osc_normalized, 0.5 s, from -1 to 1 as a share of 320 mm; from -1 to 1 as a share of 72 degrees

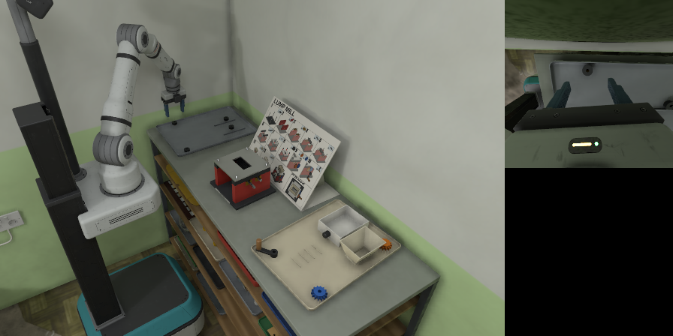R 465 399 85, 0 12 -99, 100 6 0, 72. Base. Camera -183 -1237 1018, 45 66 -60, 83 -56 0

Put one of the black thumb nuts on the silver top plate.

[-0.008, 0.034, -0.044, 0.001, 0.000, 0.016, -0.30, 0.000, 0.000, 0.000]
